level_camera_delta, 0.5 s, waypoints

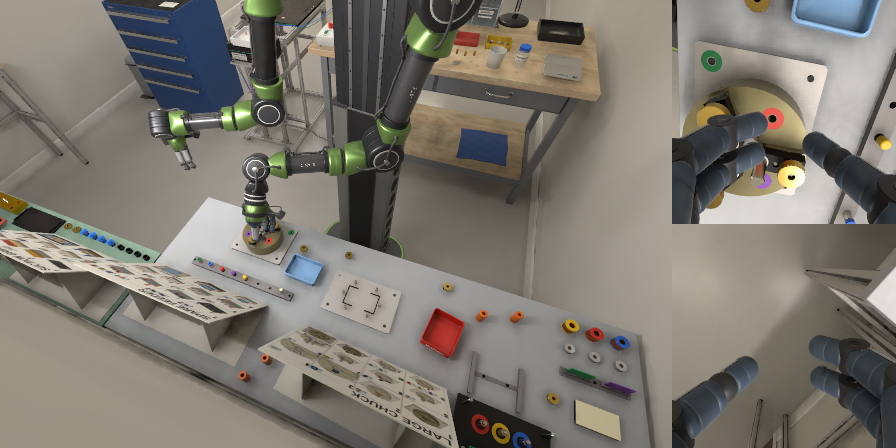R -605 845 915, 1 100 0, 34 0 -94, 34, tips 0 -26 146, 12 25 147, -12 25 146. L -260 835 566, 0 100 2, -29 2 -96, 24, tips 0 21 146, 12 -19 147, -12 -20 147. Base. Camera 1808, -4 81 58, 100 4 0

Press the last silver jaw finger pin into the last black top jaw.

R500500500500500500501t500499500i500500500m500499500 L545549354498511500501t500500500i500500500m500500500 B500500500
